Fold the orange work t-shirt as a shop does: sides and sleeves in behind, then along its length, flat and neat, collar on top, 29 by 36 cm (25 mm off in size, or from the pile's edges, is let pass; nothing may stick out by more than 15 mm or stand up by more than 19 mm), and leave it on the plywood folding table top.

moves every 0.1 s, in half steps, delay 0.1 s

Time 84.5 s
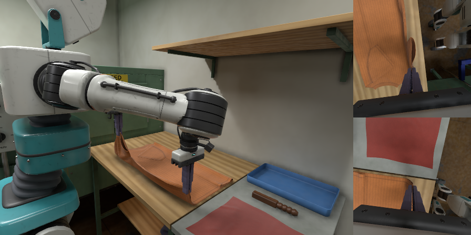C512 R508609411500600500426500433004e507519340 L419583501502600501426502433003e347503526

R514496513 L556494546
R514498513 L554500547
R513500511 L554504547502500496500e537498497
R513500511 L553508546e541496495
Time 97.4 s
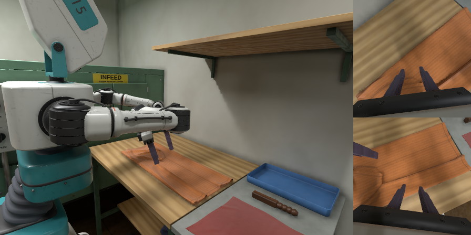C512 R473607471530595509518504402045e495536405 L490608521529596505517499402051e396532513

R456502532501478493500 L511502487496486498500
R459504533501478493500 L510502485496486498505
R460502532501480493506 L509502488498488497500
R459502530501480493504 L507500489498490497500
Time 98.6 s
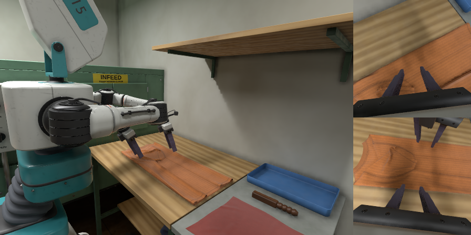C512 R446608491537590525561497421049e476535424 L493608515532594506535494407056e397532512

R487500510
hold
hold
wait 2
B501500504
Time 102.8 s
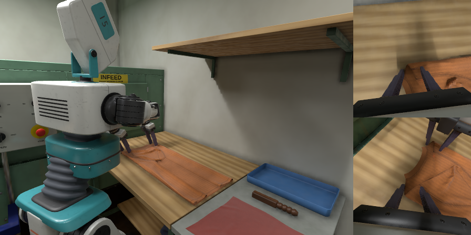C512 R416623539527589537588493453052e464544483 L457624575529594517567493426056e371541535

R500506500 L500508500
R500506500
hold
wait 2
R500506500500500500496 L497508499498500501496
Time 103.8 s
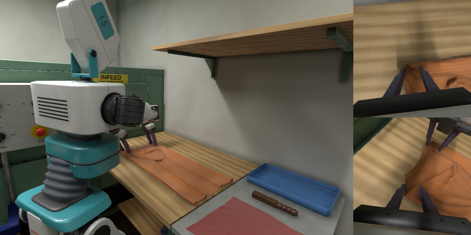C512 R416624539527589537588493453048e464548482 L457624576528594517567494426052e371541535

hold
R499506503498500501497 L497508499499500498496
hold
R499506503 L498508501
hold
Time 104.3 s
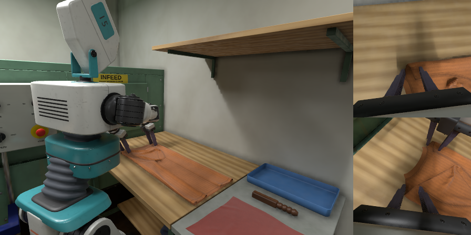C512 R416624539527589537588492453045e464548482 L457624576529594518567493426048e371541535

hold
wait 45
R499506503501500502496 L498508501498500501496
Re501514497
R500506504 L497506502
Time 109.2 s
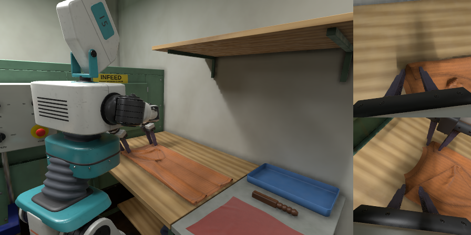C512 R416624539527589537588493453045e464548482 L457624576529594517567493426048e371541535

hold
hold
hold
R498506501500500500496 L498506501500500500496
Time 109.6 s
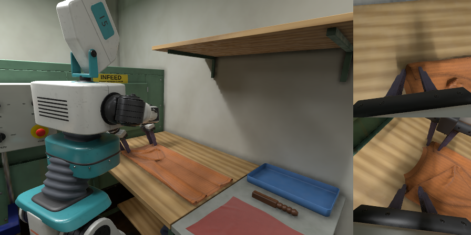C512 R416624540527589537588493453041e464549482 L457624576529594517567493426044e371541535

R499506503
hold
L498506501
R499506503501498502496 L498506501498500501496
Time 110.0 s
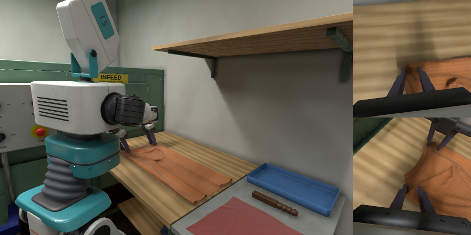C512 R416624540528589537588492453038e463549482 L457624576529594517567493426040e371541535

Re505510497
R498506504 L497506502
hold
hold
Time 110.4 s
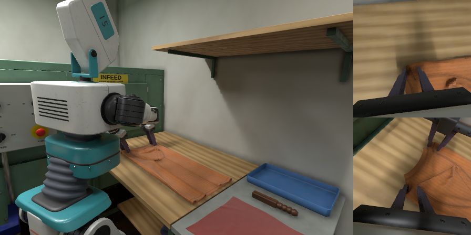C512 R416624540528589537588492453034e463550482 L457624576529594517567492426036e371541535

R498506501499500503496e501512497 L498506501501500502496
Re504514495
R499506503501500502500
L497506502
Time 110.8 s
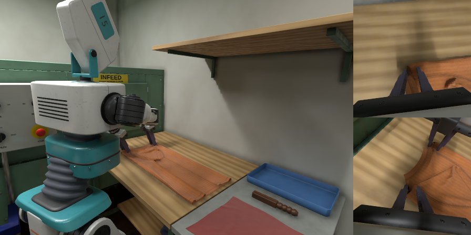C512 R416624540527589537588493453030e463551481 L457624576529594517567493426032e371541535

hold
hold
R498506501498500501496 L498506501500500500496
hold
R500506500501500502500 L497506502
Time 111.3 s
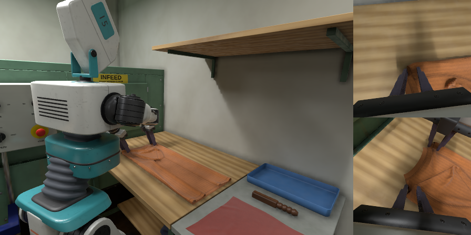C512 R416624540527589537588492453030e463551481 L457624576529594517567493426032e371541535

hold
L497506502499500503497
hold
hold
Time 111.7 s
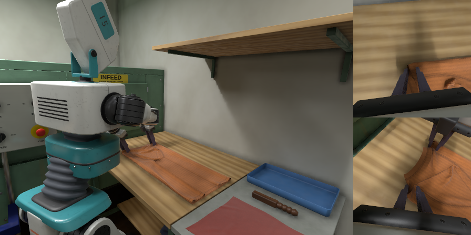C512 R416624540527589537588493453026e464551481 L456624576529594517567493426026e371541535

hold
R498506501498500501496 L498506501500500500497
L497506502500500500496
hold
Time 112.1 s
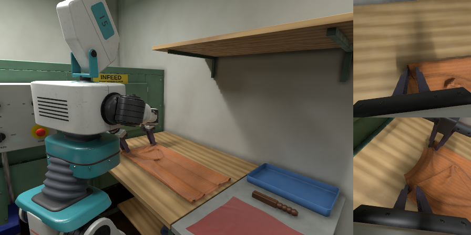C512 R416624540527589537588492453027e463551481 L456624576529594517567492426023e371541535

hold
hold
hold
R500508500501500502496 L498506504501500502497
hold
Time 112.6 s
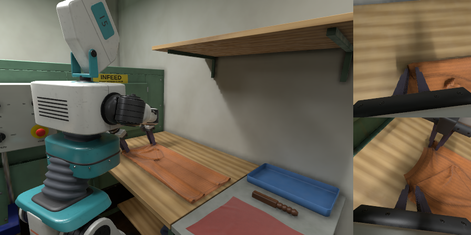C512 R416624540528589537588492453023e463551481 L456624576529594517567492426023e370541535

hold
hold
R498508501498500501496 L497506502501500502496
Re501508497
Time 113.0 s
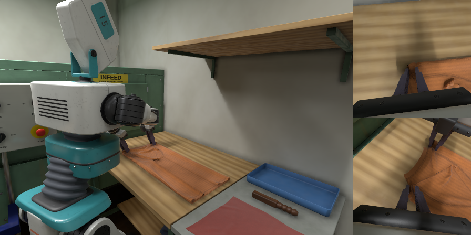C512 R416624540528588538588493453016e463551481 L456624576529594517567493426017e370541535

L496508505
hold
R497508499499498503496 L497508502498500501495
L497508502
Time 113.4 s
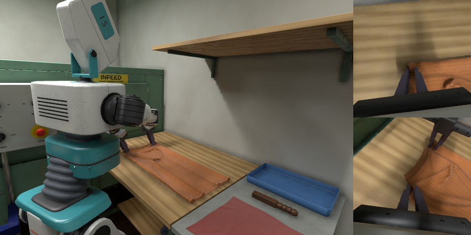C512 R416624540528589537588492453013e463552481 L456624576529594517566493426014e370541535

L495508503
hold
R500508500500500500497 L495508503501498502496
R500508500500500500505 L495508503501498502504
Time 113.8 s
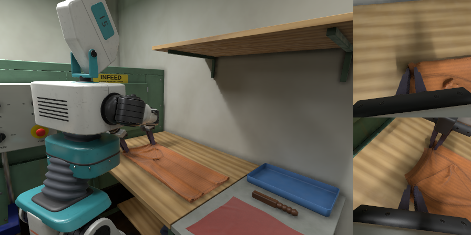C512 R416624540527589538588493453010e464552481 L456624577530594516566492426011e370541535

R497508499
hold
R497508499499500503505 L496508505501500502504
hold
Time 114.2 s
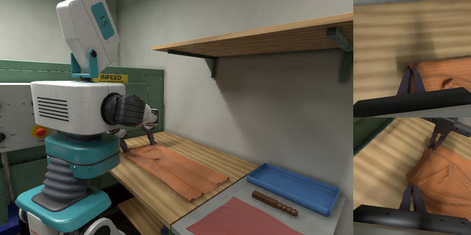C512 R416623540528588538588493453009e463552481 L456624577529594517567492426010e370541535

hold
hold
R499508498498500501490 L495508503499500503490
hold
hold
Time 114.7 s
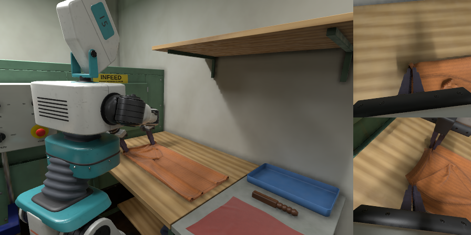C512 R416623541527588538588493453005e464552481 L456624577529594517567493426006e370541535

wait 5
R496504500500498504500 L494504506501500502500
R493498504502498508500 L492500509504500502500
R491492505503500510500 L491494512506498503500
R490488506503500510500 L491490512506498503500
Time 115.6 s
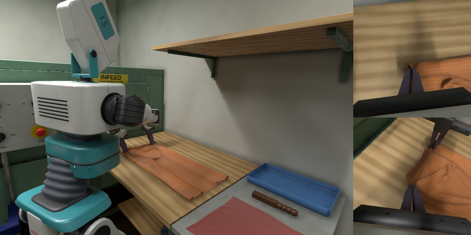C512 R415623541525589539588496453005e465552481 L455624578528594518566494425006e370541536

R490486506504500511500 L493488511506500503500
R491486508506500510500 L493486511
R491486508506500510500 L493484511504500502500
R489484509507502512500 L493484511505500502500
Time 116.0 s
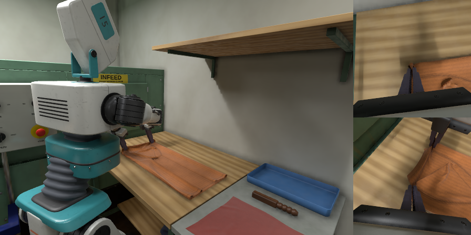C512 R414621542519589541588503453005e468551481 L453621580526594522567499425006e369539536

R490482510508504514500 L491482512505500502500
R490482510508506514500 L491480512505500502500
R492482507507508512500 L496480509
R498480501507510512500 L498482504
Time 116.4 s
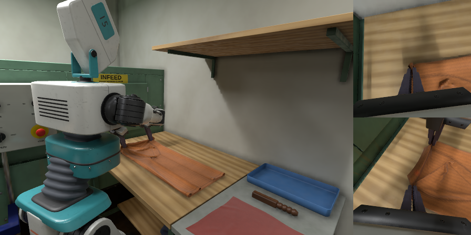C512 R411617544512588546586514451005e471551480 L451617582525594525567502425006e367536537

R504478495507512512500 L503478498
R507478492504516511500 L509476492499500498500
R509482488503518510500e510510494 L512480489
R510488485502518508500 L511488487499500498500
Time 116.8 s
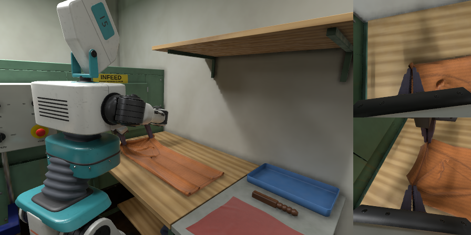C512 R412612544508587549580524445005e475551479 L451613582525593526567503425006e367533537

R514494485503518505500 L513494483
R516498484502518503500 L515496482499500498500
R514500480499518503500 L518498483499500498500
R516500479499516503500 L519498480
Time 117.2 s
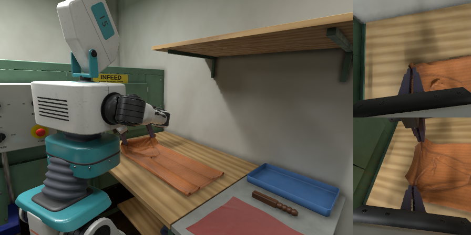C512 R415610540511586550569529434005e477553478 L455610579526593525567502425006e368532537

R518500479499514503500 L519500480499500498500
R520500479499514503500 L519500480501500497500
R518500479499514503500 L518500479
R516500479499512503500 L518500479501500497500
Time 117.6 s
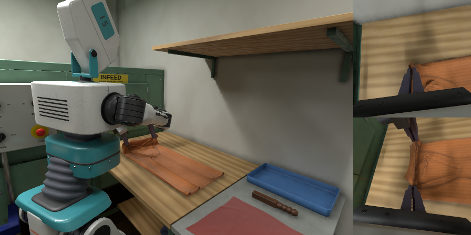C512 R419609536515586548560531426005e479554477 L459610574527593525567501425006e370532536

R517500481499512503500 L519500480
R517500481498510501500e512494498 L519500480
R517500481498510501500e512486500 L517500481
R515500482498510501500e513486499 L515500482
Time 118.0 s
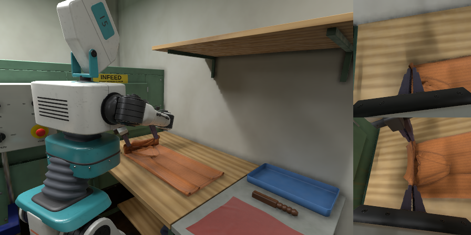C512 R423609531517587546553531421005e482554476 L463610570528593525567500425006e372532535

R515502482498508501500 L515502482501500497500
R515502482498508501500 L515502482
R515502482498508501500 L516502484
R515502482498506501500e512490498 L516502484502500499500
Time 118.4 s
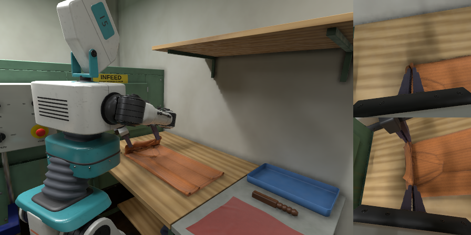C512 R426610527520587544548531418005e485553475 L466610566529592526567500425006e374532535

R513502483498506501500e513482499 L514502485
R512500484498506501500e512482500 L514500485
R512502484498506501500 L513500486
R513502486498504501500 L513500486
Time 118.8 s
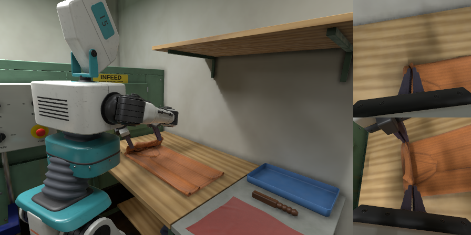C512 R429610524521588543544531415005e488550475 L470610562529592526567500425006e377532534

R511502487498504501500 L513502486501500497500
R511502487498504501500 L511502487
R511502487 L509502488
R510502490497502499500 L510502490
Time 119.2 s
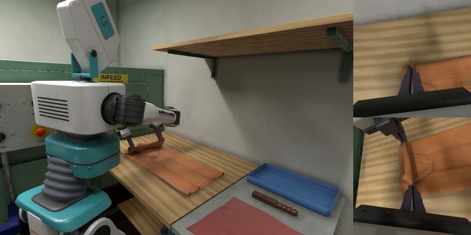C512 R432610521522588541541530414005e490550474 L472611559530592527567500425006e379532533

hold
R501500497 L502500499
hold
hold
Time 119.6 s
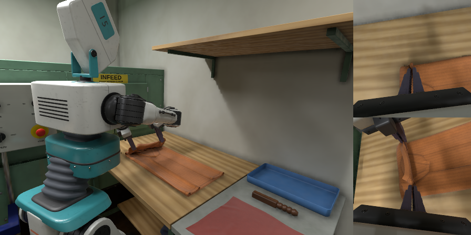C512 R434610520523589540541529413005e491550473 L474611558530592527567500425006e380533532

hold
hold
L499500498
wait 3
R506498494499502503500 L508500493502498499500
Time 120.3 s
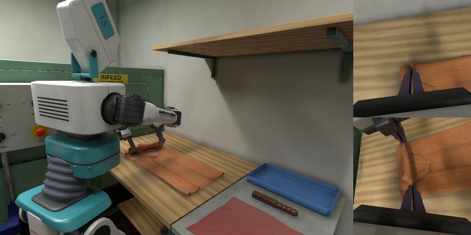C512 R434610519523589540541529413005e491550473 L473611557530592527567500425006e380532533

R513498486 L514498485503498498500
R519498480497504502500 L519496480
R520496479 L519496480502500499500
R521496481496502500500 L520496479501500497500
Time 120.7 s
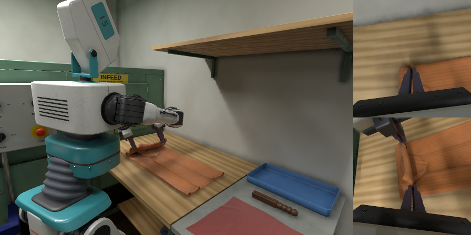C512 R436610517522589539539529413005e494550472 L476610555531591528567501426006e382532532

R522496478494502501500 L522496478
R525498475495502503500 L525498475501500497500e522490490
R525498475495502503500 L525498472503500498500e523490487
R524498473494502501500 L525498472
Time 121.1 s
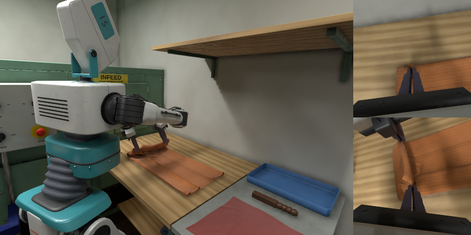C512 R441609512521591536538526411005e500550468 L481610550532590529567500426006e386531529

R524498473494500501500 L525498475501500497500
R525498475494500501500 L525498475501500497500
R524500473492500502500 L525498475501500497500
R524500473492500502500 L525498475501500497500
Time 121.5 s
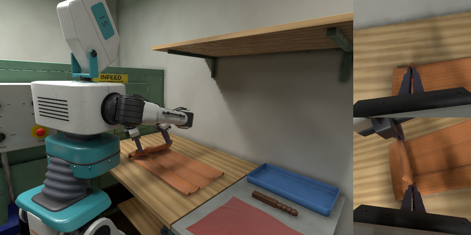C512 R446609507520592533538524410005e505549464 L486609545533589530567500426006e391531527

R523500476495500503500 L523500476
R521500477495500503500 L521500477502500499500
R518500479494500501500 L522500478503500498500
R517500481494500501500 L517500481
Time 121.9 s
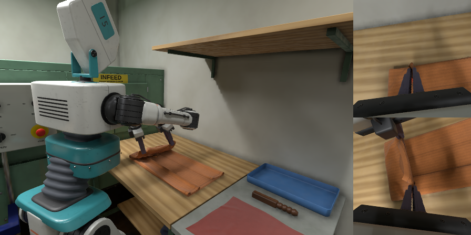C512 R451609501518594529538520410005e511549459 L491609539534589531567500426006e396531523

R514500485 L513500483501500497500
R508500491498500501500 L508500491
R500500496498500501500
R499500498
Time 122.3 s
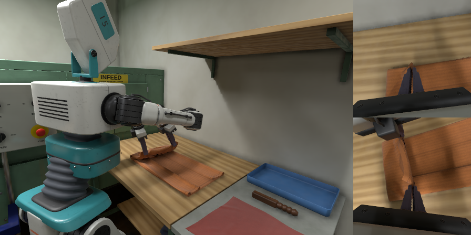C512 R455609497517595526538518409005e514548456 L495609535535588532567500426006e399532521

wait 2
R500500500
L501498502
R498500501 L498498504 B499500499
L499500503500498500500 B499500497
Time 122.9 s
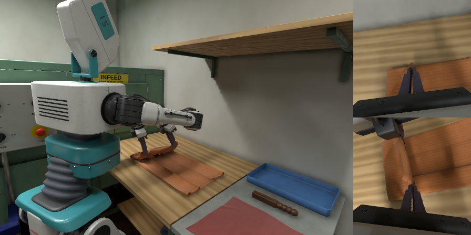C512 R455609497517595526538518409005e514548456 L495609535535588532567500426006e399532521

R498500501 L499500503 B500500495
R497500502500498500500 L497500502 B500500494
R495500503 L492500507500498500500 B500500493
R493500504500498500500 L492500509 B500500492
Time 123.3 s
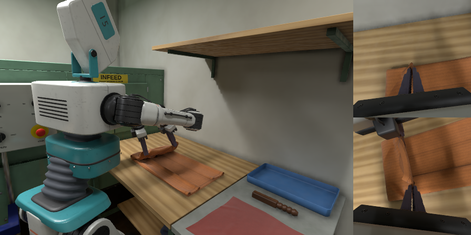C512 R455609497517595526537518409005e514548454 L496609534535588532567500425006e399532521

R492500507 L490500510500498500500 B500500490
R492500507498498501500 L486500512500496500500 B500500489
R491500508498496501500 L486500515500496500500 B500500488
R489500509500496500500 L484500516500496500500 B500500486
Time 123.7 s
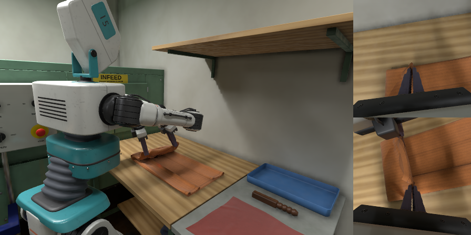C512 R456609496517595525536517408005e514548452 L497609533535588532566500425006e400531523

R487500510500496500500 L482500517500494500500 B500500485
R487500510500494500500 L480500518500494500500 B500500484
R485500511500494500500 L477500520500494500500 B500500483
R485500513500494500500 L476500523500494500500 B500500482
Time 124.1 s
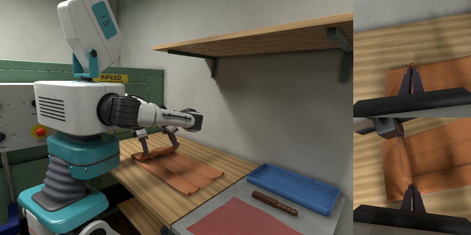C512 R457609496518595525536517408005e513548449 L498609532536588531565500424006e402531525

R483498514500494500500 L476500523500494500500 B500500481
R481498515501494502500 L474500526500492500500 B500500480
R479500516501492502500 L472500527500492500500 B500500479
R479500516500492500500 L472500527500492500500 B500500479
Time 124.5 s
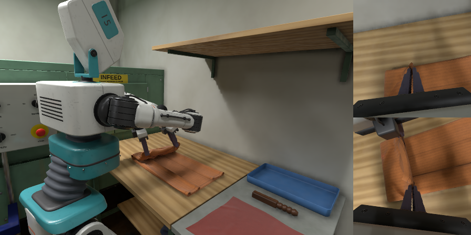C512 R457608495518595525535518408005e512548445 L498609532536588531565500424006e404530529

R479500516500492500500 L470500528500492500500 B500500478
R479500516500492500500 L468500529500492500500 B500500477
R479500516500492500500 L467500530500492500500 B500500477
R478500517498492501500 L466500533500490500500 B500500477
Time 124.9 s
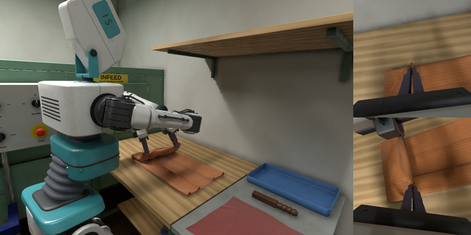C512 R458609495518595525535518408005e511548441 L499609531536588531564500423006e406529532

R476500518498492501500 L466500533500490500500 B500500477
R477500520500492500500 L466500533500492500500e476490518 B500500476
R476500518501490502500e484506516 L466500533500492500500e473488517 B500500476
R476500518501490502500e484512516 L465500531500490500500 B500500476
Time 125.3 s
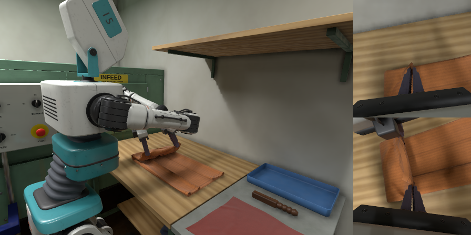C512 R458608495518595525534517408005e508547437 L499609531536588531564500423006e408528536

R476500518500492500500e484504521 L463502532500490500500 B500500476
R477498520500492500500 L465500536500490500500 B500500476
R475500521500490500500 L467500535500490500500 B500500477
R477500520500490500500 L466500533500490500500 B500500477
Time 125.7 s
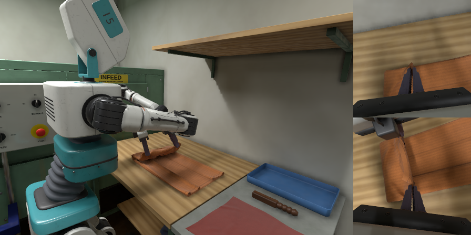C512 R458608495518595525534518408005e506548433 L499609531536588531564500423006e410526540

R476500518500492500500 L463500532500490500500 B500500477
R476500518500492500500 L466500533500492500500 B500500478
R479500519500492500500 L468500532500492500500 B500500479
R478500517500492500500 L468500532500490500500 B500500479
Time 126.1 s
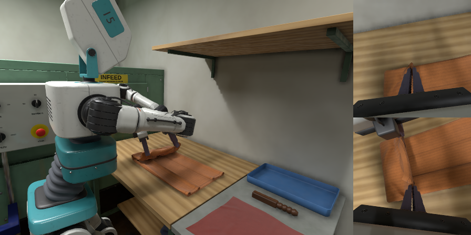C512 R458608495518595525535517408005e503548430 L499609531537588530564500423006e411526543

R478500517500492500500 L468500529500490500500e476490514 B500500480
R478500517501492502500 L469500527500492500500 B500500481
R479500516501492502500 L470500528500492500500 B500500482
R481500515498492501500 L473500529500492500500 B500500482
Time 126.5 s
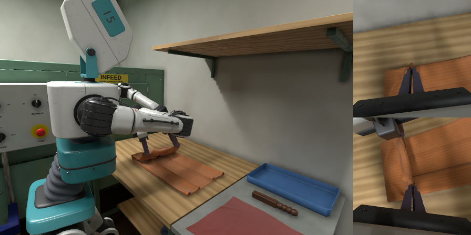C512 R457608495518595525535518408005e501547427 L499609531536588531565500424006e413524546

R483500514498494501500 L474500526500494500500 B500500483
R483500514500494500500 L474500524500494500500 B500500485
R483500514500494500500 L474500524500494500500 B500500486
R485500513500494500500 L476500523500494500500 B500500487
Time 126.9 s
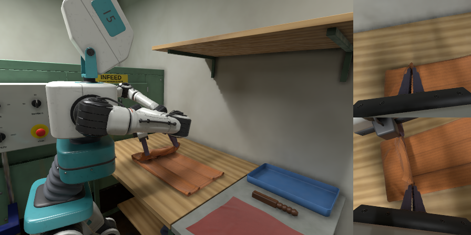C512 R457609495518595525535517408005e498547425 L498609532536588531565500424006e414524549

R485500511500494500500 L480500521500494500500 B500500489
R485500511500496500500 L480500518501494502500 B500500490
R487500510500496500500 L482500517501494502500 B500500491
R491500508500496500500 L486502515500496500500 B500500492
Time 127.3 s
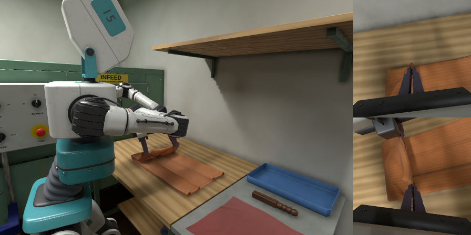C512 R456609496518595525536517408005e496547424 L497609532536588531565500424006e414524550

R492500507 L486502512500496500500 B500500494
R492500507500498500500 L488500511 B500500495
R491500505500496500500 L492500509500498500500 B500500497
R495500503 L492500507500498500500 B500500498
